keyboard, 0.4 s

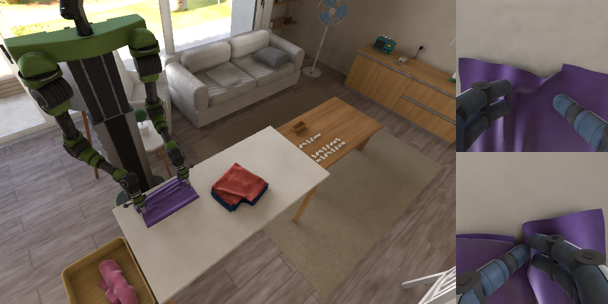R -444 1342 707, -1 100 2, -60 -2 80, 0, tips 0 -10 145, 12 5 147, -12 6 147. L -216 1323 898, -2 100 2, 67 3 -74, 42, tips 0 30 145, 12 -29 147, -12 -29 147. Base. Camera 2140, 4 75 66, 100 -5 0

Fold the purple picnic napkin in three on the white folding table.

L> d2 f6 s1 x12 thumb 0 -6 -1 index 0 5 0 middle 0 5 0
